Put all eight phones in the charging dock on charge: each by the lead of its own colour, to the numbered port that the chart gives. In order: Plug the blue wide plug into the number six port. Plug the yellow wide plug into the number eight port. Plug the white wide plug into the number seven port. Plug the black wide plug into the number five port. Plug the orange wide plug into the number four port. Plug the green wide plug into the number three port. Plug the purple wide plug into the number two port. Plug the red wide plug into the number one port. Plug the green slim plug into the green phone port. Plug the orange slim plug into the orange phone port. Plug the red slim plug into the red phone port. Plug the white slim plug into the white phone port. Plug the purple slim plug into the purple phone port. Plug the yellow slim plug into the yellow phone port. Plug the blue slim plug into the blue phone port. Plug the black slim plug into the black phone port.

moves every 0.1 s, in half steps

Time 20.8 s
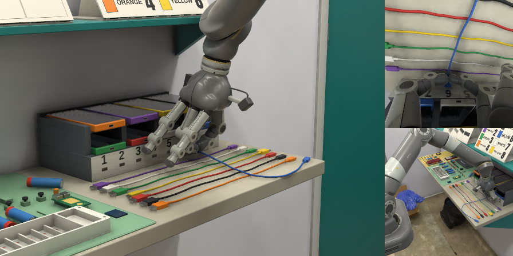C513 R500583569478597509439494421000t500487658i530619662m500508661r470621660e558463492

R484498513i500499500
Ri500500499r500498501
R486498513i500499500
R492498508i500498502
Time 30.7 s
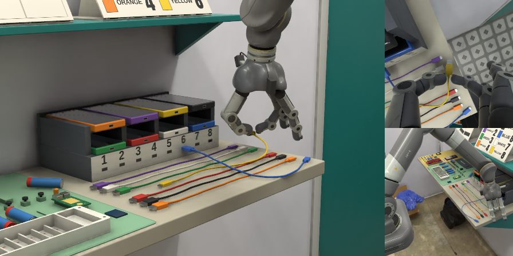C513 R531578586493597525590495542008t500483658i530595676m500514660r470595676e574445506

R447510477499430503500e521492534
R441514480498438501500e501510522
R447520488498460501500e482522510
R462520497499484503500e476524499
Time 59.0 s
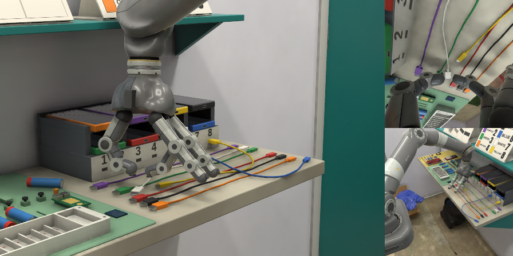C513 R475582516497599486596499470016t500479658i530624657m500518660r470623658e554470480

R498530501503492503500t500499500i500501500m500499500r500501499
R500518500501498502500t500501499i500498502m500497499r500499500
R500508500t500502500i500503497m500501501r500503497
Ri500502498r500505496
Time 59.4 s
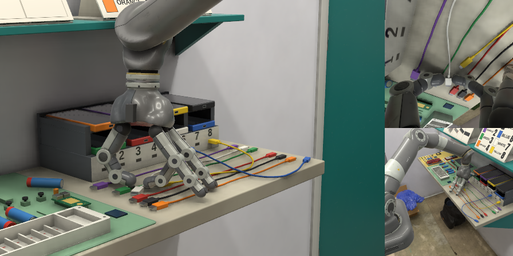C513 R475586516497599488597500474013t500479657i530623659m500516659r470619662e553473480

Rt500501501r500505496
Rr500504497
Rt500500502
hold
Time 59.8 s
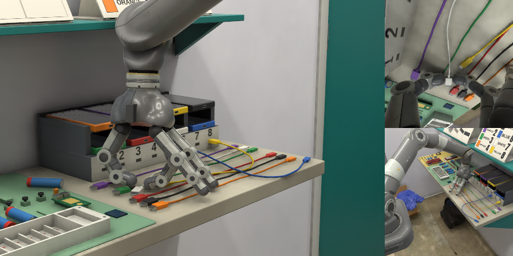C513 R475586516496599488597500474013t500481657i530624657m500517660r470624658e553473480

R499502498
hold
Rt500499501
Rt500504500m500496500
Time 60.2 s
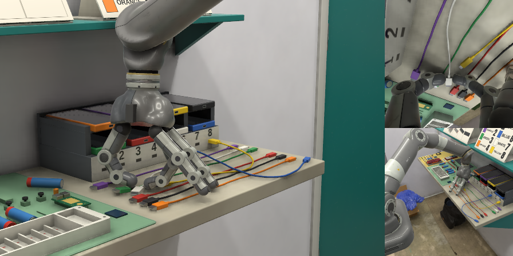C513 R475586516496599488596500474013t500481658i530624657m500517660r470625657e553473480

Rm500495500
Rt500504500m500495500
R502502499t500499500m500499499
Rt500501499i500496504m500496497r500496504
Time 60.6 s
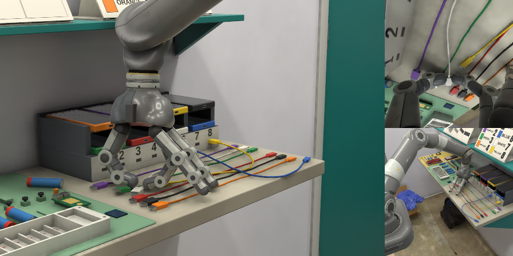C513 R475586516496599488596500474009t500483658i530624657m500515661r470625657e553473479

Ri500493506r500493506
Rt500502499i500493506m500496498r500493506
Ri500492506r500493506
Ri500492506r500492506
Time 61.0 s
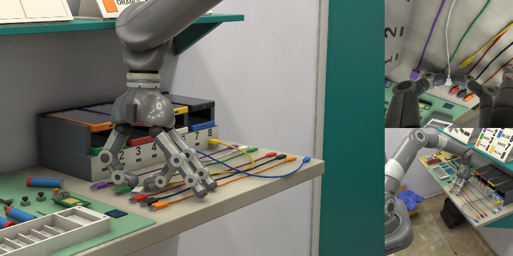C513 R475586516497599488597500474009t500483658i530621660m500515660r470618663e553473479

Rr500495504
hold
R496496502i500492506r500499501
R496490502r500501499
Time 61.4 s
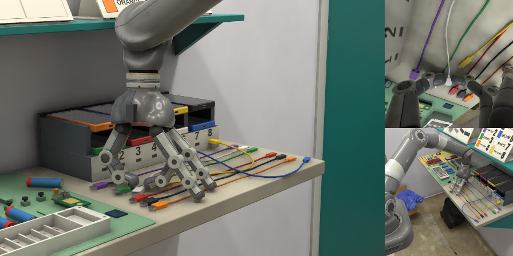C513 R475586516497599488596500474009t500483658i530619662m500515660r470613667e553473480

R498480501i500492506
R500472500i500492505r500501499
R500480500i500493505
hold
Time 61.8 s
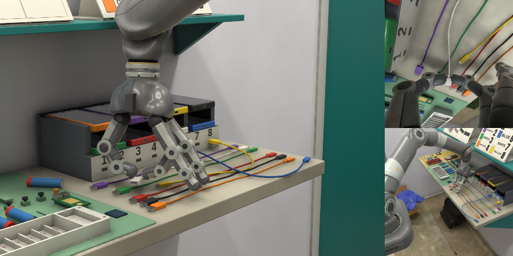C513 R475582516496599488596500474009t500483658i530610668m500515660r470610669e554470479

hold
hold
R504498505500512500500t500503498i500501499m500494497r500505497
R507496512498528501500t500507496m500488494
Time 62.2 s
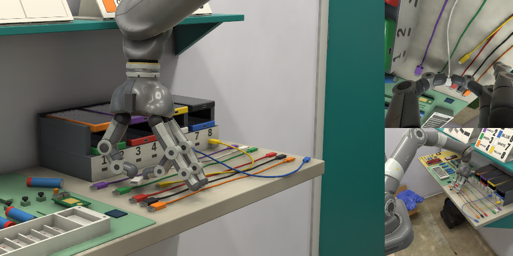C513 R475582516496599488596500473009t500483658i530607671m500515660r470610669e554470479

R511494519496546502500t500512493i500499500m500481489r500502498
R511492526496560502500t500513493i500495503m500480488r500497502
R514490529496568502500t500513492i500493504r500493505
R514490529494572502500t500514492i500492504m500480488r500492505
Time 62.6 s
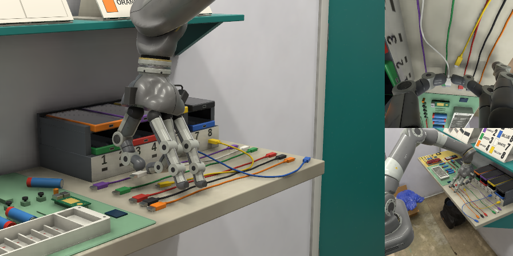C513 R478580522489599488574500432008t500483659i530603672m500514660r470610669e556466478

R515490530494572502500
R516492532496572500500i500495502
R515492530496572500500t500514491i500496502r500496502
R519492535496572502500
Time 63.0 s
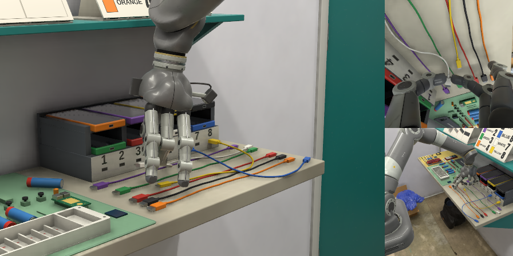C513 R480578528483598492532497405008t500483659i530597675m500514660r470604672e558463477

R535494552497570503500r500495502
R554498570497568503500
R568502586498556501500r500496502
R575504594498542501500r500496502
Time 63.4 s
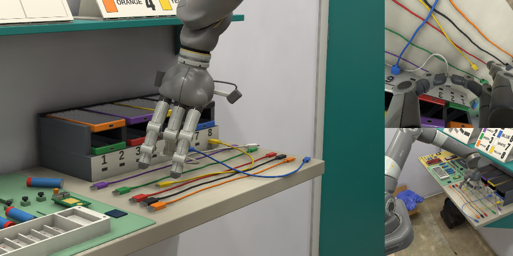C513 R491578544478598500475495403008t500483659i530595676m500514660r470598675e560460478

R576506596499536503500
R575506594501534502500
R567510591501530502500
R552516585500526500500
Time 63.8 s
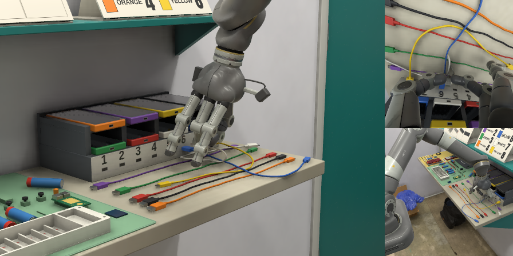C513 R507579565477597506450493414008t500483659i530595676m500514660r470595676e561458487

R528520566500516500500t500513491i500499500m500482490r500499500
R507518541500506500500t500509494i500498501m500488494r500498501
R500510520t500508495m500490496r500498501
R501504506t500507495m500491496r500499500
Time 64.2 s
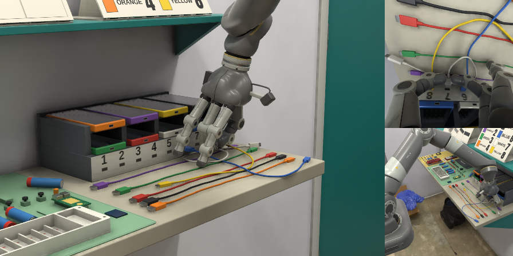C513 R511583576478597507444493418008t500483659i530594677m500514660r470593677e559462495

Rt500507496i500499500m500489495
Ri500499500r500501499
hold
hold
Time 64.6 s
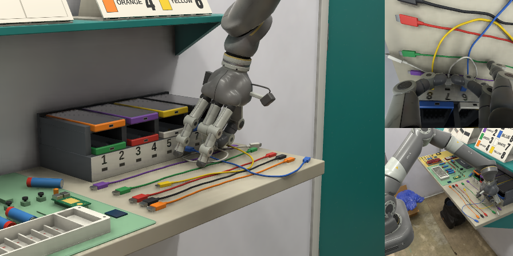C513 R511583576478597507444493418008t500483659i530595676m500514661r470593676e559462495

Rr500501500
hold
hold
hold
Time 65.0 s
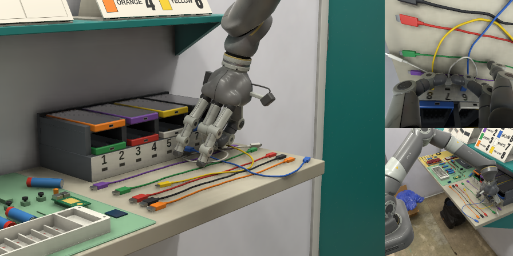C513 R511583576478597507444493418008t500483659i530595676m500514661r470595676e559462495

hold
hold
hold
hold
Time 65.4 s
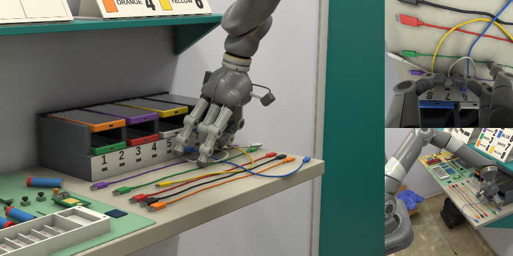C513 R511583576478597507444493418008t500483659i530595676m500514661r470595676e559462495

hold
hold
hold
hold
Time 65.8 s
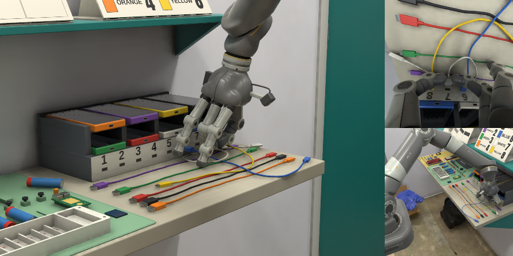C513 R511583576478597507444493418008t500483659i530595676m500514661r470595676e559462495

hold
hold
hold
hold
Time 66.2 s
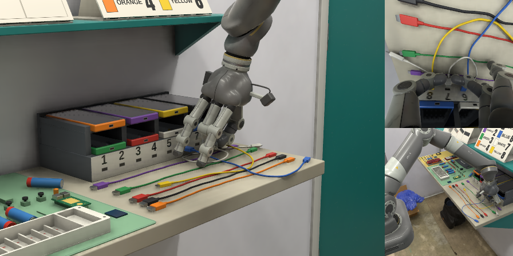C513 R511583576478597507444493418008t500483659i530595676m500514661r470595676e559462495

hold
hold
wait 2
R493500505
R489500509
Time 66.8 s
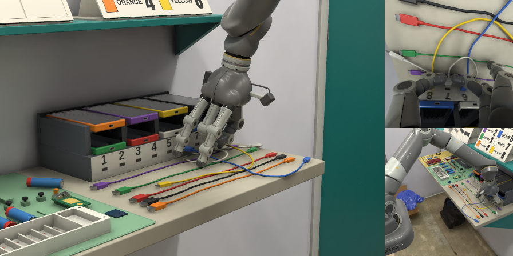C513 R510583576478597507444493418008t500483659i530595676m500514661r470595676e559462495

R491500508
R494500507
R493500505504502498500
R493500505506502498500
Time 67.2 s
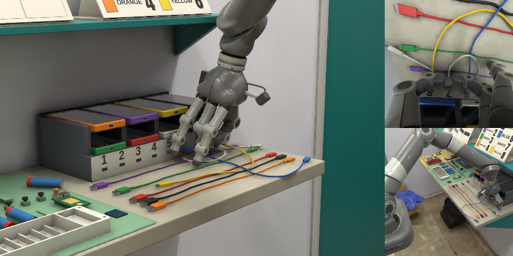C513 R509583578479597508443494418008t500483659i530594676m500514661r470595676e558464495

R493500505506500498500
R493500505506500498500t500508496i500501500m500488494
R492500508t500509495m500486492
R492500508t500510494m500484491
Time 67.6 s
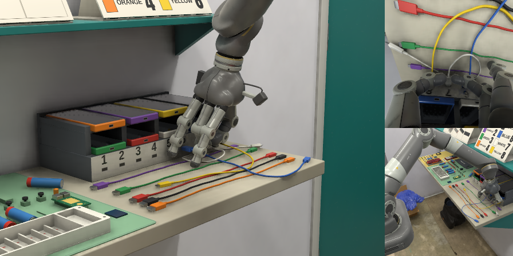C513 R508583578480597511443498418008t500483659i530595676m500515661r470595676e557465493

R492502508t500511493m500482489
Rt500513492m500480488
Rt500514491m500478486
hold
hold
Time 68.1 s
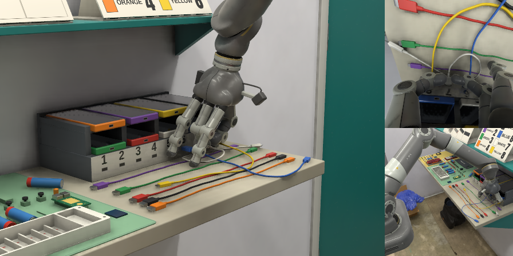C513 R507583578480597511443498418008t500483659i530596676m500515661r470595676e557466494

R499500503t500507496m500488494
R500500500t500500501i500499500m500499500
R502500499t500498500i500501500m500501500
Rt500497500i500501500m500503500
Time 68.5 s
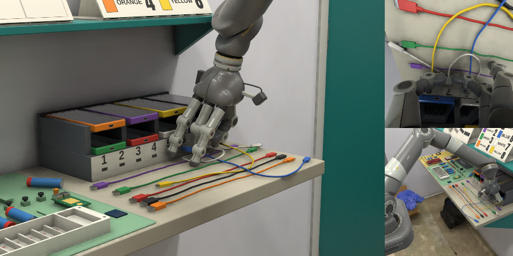C513 R508583578480597511443498418009t500483659i530596676m500515661r470595676e557465493

R505502496498504501500t500496500i500500501m500504500
R508502492497506503500t500497500i500499500
R505504491498506505500i500500499
R499506494496506506500i500501499
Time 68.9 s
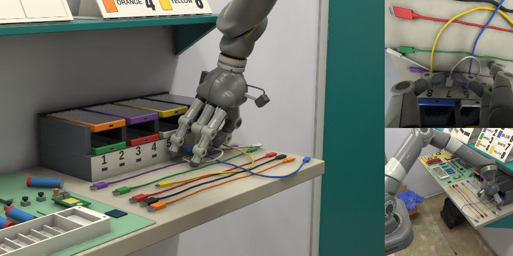C513 R508583577478597510440495420016t500479659i530596676m500518661r470595676e558464493

R497504497497504503500i500501500
R500502500
hold
Ri500499500
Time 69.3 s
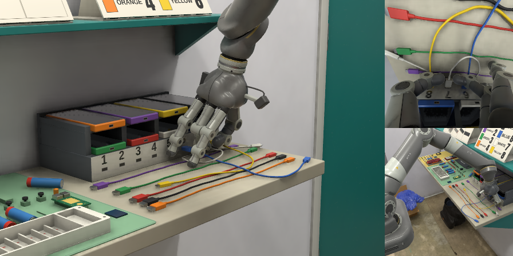C513 R508583577477597510439493421016t500479659i530597676m500519661r470595676e558463494

Rt500505499i500528481m500494499r500530480
Rt500506499
Rm500494499r500523484
Rt500504500m500495500
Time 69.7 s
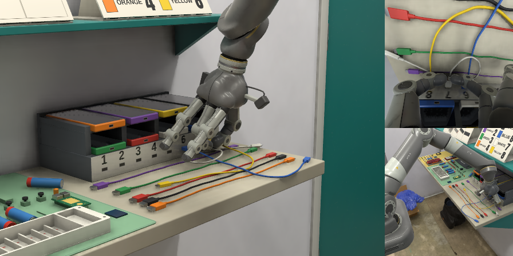C513 R508584577477597510439493421005t500484658i530624658m500512660r470623658e558463494

Rt500503500m500495500
Rt500504500m500495500
Rt500504500m500495500
R497500503t500505500m500499500
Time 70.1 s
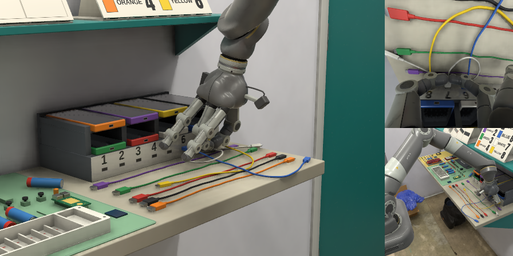C513 R508584577477597510439493421000t500487659i530625657m500509661r470625657e558463494

R493498505t500500499m500498499
R489496509t500501498i500497502m500496497r500497502
R487498510i500495504r500495505
R485498511t500502499i500494505m500496498r500495504
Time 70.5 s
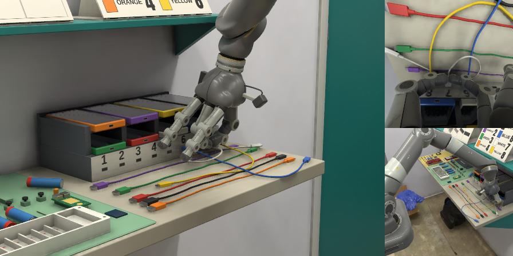C513 R507583578477597510439493421000t500487658i530621660m500509661r470622659e558464494

R487500510i500495504r500494505
R486500513i500496503r500498502
R484500513
R484498513
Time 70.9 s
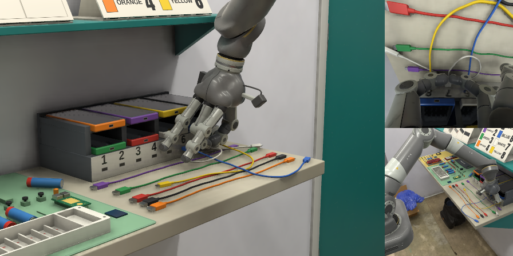C513 R507583578478597509439494421000t500487658i530617663m500509660r470616664e558465495

hold
R491500508
R496500502
hold
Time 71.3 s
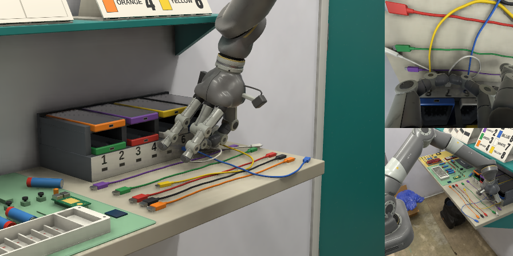C513 R507583578477597510439493421000t500487658i530616663m500509661r470618663e558464494

R497500503
hold
R497500503
Rt500501500i500499501m500497499r500501499
R499500503m500499500
R500500500t500499500i500500499m500501500r500501500
R502498499t500497500i500501499m500502500r500501499
R507494495t500496500i500501499m500504500
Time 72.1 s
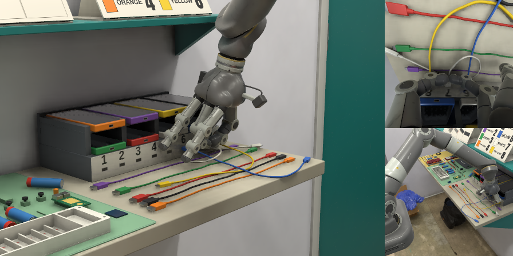C513 R507583577477597510439493421000t500486658i530616664m500510661r470618663e558464494

R515478485t500494500i500502499m500507500r500502499
R523462473500498500500i500504497m500507499r500504497
R524450450500488500500i500506496r500504496
R514450431500472500500i500506496r500504497
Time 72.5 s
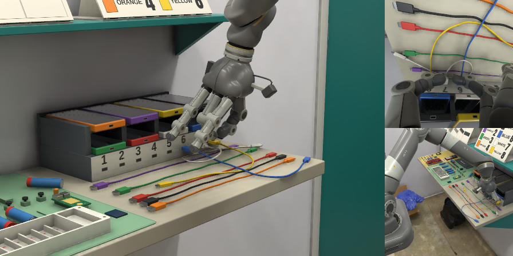C513 R512576571476597509442493419013t500481658i530621660m500517660r470620661e562455489

R486466410502450499500r500504496
R460486395501432497500i500501499
R448496389501426497500i500502498e506492469
R446500390502426499500
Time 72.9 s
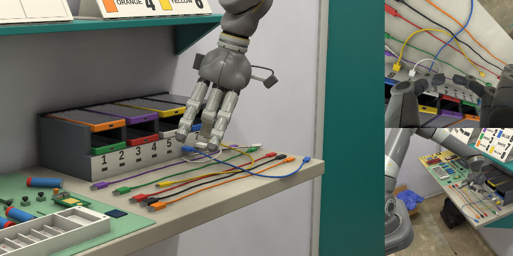C513 R506571552475597500479495402014t500481658i530622659m500518660r470624658e567449480

R446502390500430500500
R447504392500432500500i500503497
R451506395500436500500
R451508395500440500500
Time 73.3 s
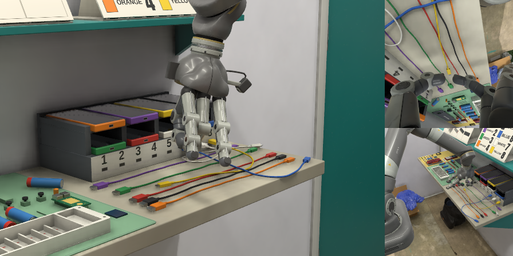C513 R494572524479597487538496408014t500480658i530622659m500518660r470624657e567450475

R454510402500444500500
R457510414501450502500
R468506435501462502500
R479504457498476501500
